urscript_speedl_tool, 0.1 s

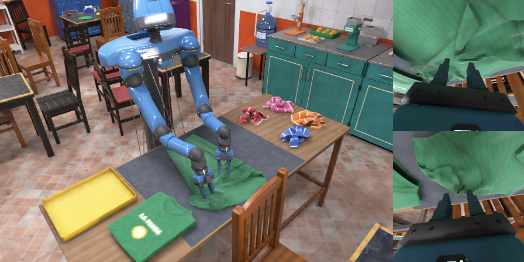R 24 1105 1067, 25 93 -29, 76 0 65, 40. L 114 1109 1238, -2 93 -38, 100 0 -6, 42. Base. Camera 1981, -2 56 83, 100 3 0

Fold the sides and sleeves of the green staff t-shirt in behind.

speedl(in_tool([0.045, 0.000, 0.111, 0.00, 0.00, 0.00]), a=5) # right
rq_move(147) # right
speedl(in_tool([0.042, 0.000, 0.102, 0.00, 0.00, 0.00]), a=5) # left
rq_move(141) # left
set_base([0.000, 0.000, 0.00])
